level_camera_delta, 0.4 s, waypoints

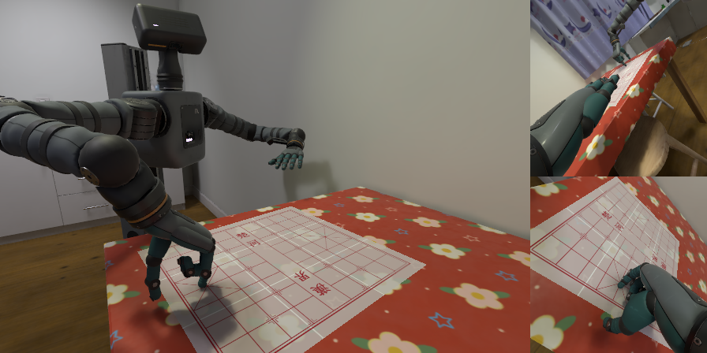R -133 278 381, -12 99 -10, 79 16 59, 39, tips 15 9 125, 15 83 125, 6 44 74, -10 40 66, -21 39 59. L 65 263 913, -11 89 -44, 21 46 86, 29, tips 56 -104 75, 27 -143 97, 5 -153 102, -17 -145 97, -39 -121 88. Camera 978, 0 26 96, 100 1 0

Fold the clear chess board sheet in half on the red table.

R430503484500508501501t500500500i500502500m500500500r500500500l500500500 L500500500t500500500i500500500l499499498
